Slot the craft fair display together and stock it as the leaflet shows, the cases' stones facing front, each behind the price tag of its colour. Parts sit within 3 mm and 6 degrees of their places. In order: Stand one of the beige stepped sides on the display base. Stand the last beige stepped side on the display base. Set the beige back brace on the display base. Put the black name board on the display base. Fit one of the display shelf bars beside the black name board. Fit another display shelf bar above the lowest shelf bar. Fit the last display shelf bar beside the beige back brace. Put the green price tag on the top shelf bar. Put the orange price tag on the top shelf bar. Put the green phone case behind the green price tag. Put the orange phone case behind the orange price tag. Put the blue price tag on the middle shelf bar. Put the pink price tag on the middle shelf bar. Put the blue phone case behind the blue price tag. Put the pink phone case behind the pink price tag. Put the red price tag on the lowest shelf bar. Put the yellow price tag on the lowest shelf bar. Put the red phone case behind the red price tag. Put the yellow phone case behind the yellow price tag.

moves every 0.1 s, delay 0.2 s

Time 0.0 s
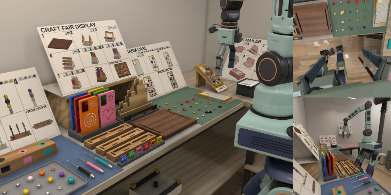C520 R582584559500600500555500583138e602469485

hold
R500497500
R500491500e500491500
R500483500e500482500
R500477500e500478499
R500475500e501479498
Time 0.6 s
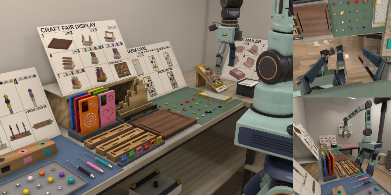C520 R583579559500600500555500583138e603465485

R500477500e501479499
R500479500e500479500
R500481500e499479501
R500485500e498479503
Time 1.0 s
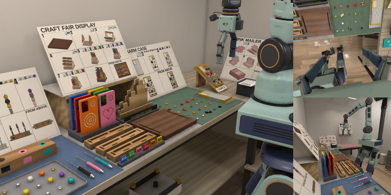C520 R582569558500600500555500583138e603456484

R500493500e498487503
hold
hold
hold
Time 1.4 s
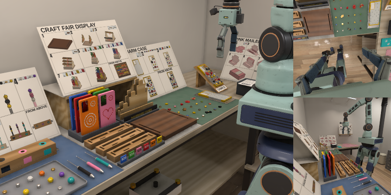C520 R582566559501600500555500583138e602450486

hold
hold
B501504497
B504510491
B507518485
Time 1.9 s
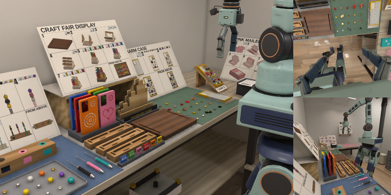C520 R582565558500600500555500583138e602451485

B509524480
B510529476
B512531473
B512532473
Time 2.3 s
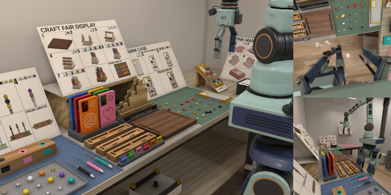C520 R579565554500600500560500580138e594451479

B512530474
B510526477
B508520482
B505514488
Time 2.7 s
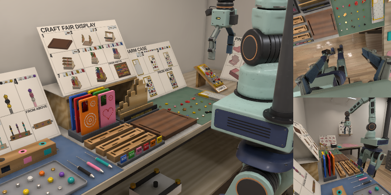C520 R573565548500600500566500575138e583451473

hold
hold
hold
hold
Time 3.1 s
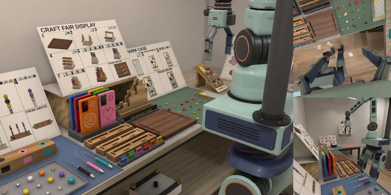C520 R572565546501600500568500573138e580451471

hold
hold
hold
R492493505500504500460
R483489510500509500460
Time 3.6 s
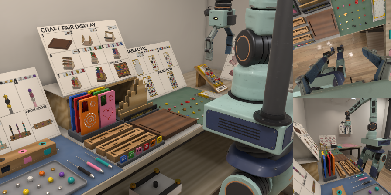C520 R572565546500600500568500573138e580451471

R470497519500516500460
R459509525500522500460
R454515529499525500460
R454516528500526500460
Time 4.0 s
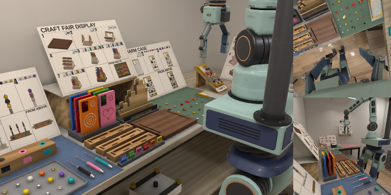C520 R565563551501600500577499564116e578451475

R455517527500526501460
R454517528501526501460
R454517529501526501460
R455517528501526501468
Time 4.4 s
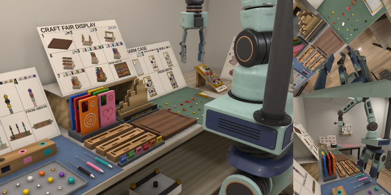C520 R543571565501600499597499525051e567457496

R455516528501526501500
R455516528500526501500
R455517529500526500500
R455517529501526500500
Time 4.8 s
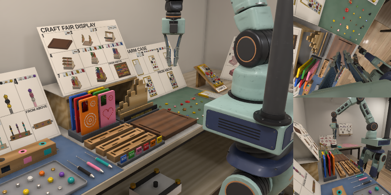C520 R526577575501600499600499491012e557464507

R455517529501526501500
R457518527501525501500
R462521524501522501500
R469522520501517501500
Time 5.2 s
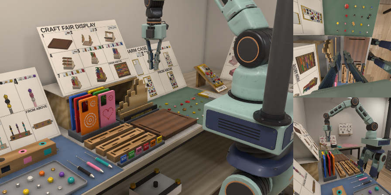C520 R506584588501600498588498453012e543478518

R483518512501510501500
R496513505
R501507501
R501504500
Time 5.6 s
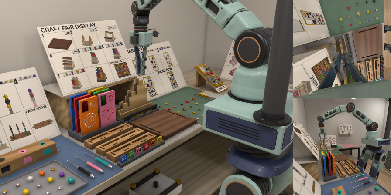C520 R493593596501600498574498433012e533492525

hold
hold
hold
R500500498501500499500
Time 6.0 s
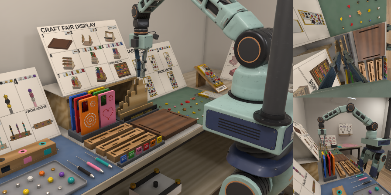C520 R493595596500600499574500432012e533492525

R501501496502500499500
R500505497
R500508500
R500511501500500499500
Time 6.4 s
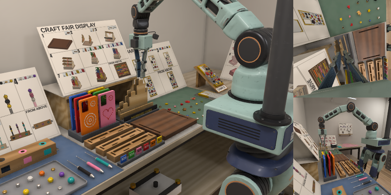C520 R493596595500600501574500433012e533491524

R500510500
R500509499
R501509500
R501508500
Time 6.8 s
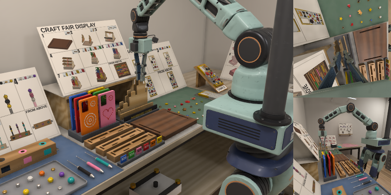C520 R493600595501600501574500433012e531493525

R500505500500500500488
hold
hold
hold
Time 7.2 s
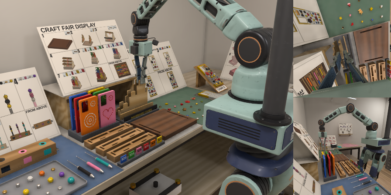C520 R493603595501600501574500433006e531494525

hold
hold
R500498500
R500489500
R500479499
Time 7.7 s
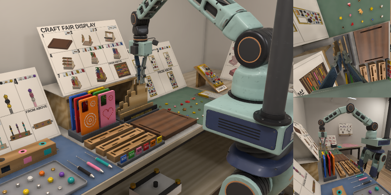C520 R493603595501600501574500433005e531494525

R500467492
R500462483500499500500
R500470473500492500500
R500485466499485500500
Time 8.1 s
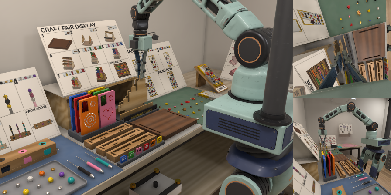C520 R493594594501600501574500433005e532489522

R500497466499476499500
R500501469499470499500
R499503471499468500500
R500504471499468500500
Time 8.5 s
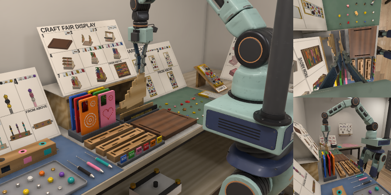C520 R493586581501600502587500450005e536478513

R500504471499468500500
R500503471500467500500
R500503472500467499500
R500504471499467499500
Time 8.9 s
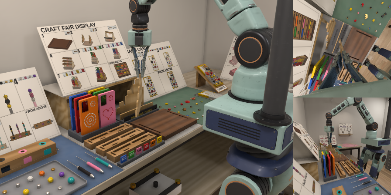C520 R493588568501600501600499497005e540472509

R500505471499468500500
R501506472499469500500
R501509473499471500500
R499512477499475500500
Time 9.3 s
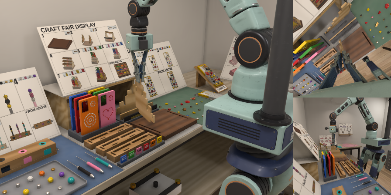C520 R493590554501600501586499550005e544467504

R500512486499485499500
R500511495
R500508500500499500500
R500504501
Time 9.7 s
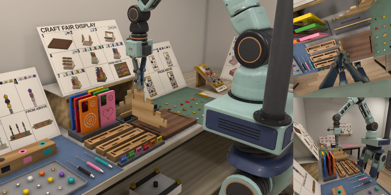C520 R493594546501600501568499573005e545467504

R500502500
hold
hold
hold
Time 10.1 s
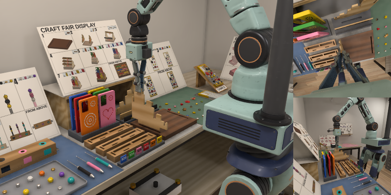C520 R493597546501600501567499574005e544468505

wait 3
R501501500
R502502500500501501500
R502502500
R501502500500500500500
R500502500
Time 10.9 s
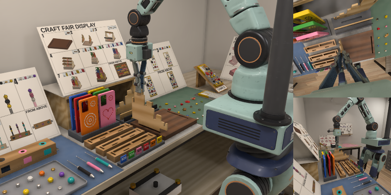C520 R493598546501600501568499574005e544468505

R499503500
R500504500
R500506500
R501507500
